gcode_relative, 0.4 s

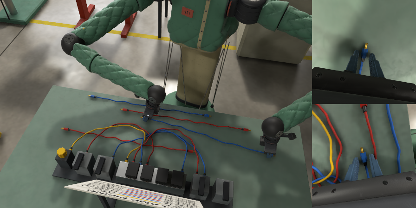R 609 -68 882, 5 -26 -97, -99 -17 0, 27. L 553 558 881, -3 26 -97, 99 10 0, 27. Base. Camera 1284 293 1991, -55 -25 -79, -41 91 0

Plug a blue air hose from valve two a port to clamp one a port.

T1 G91 G1 X0.2 Y-0.8 Z-5.1
T2 G91 G1 X-0.3 Y1.0 Z-3.9
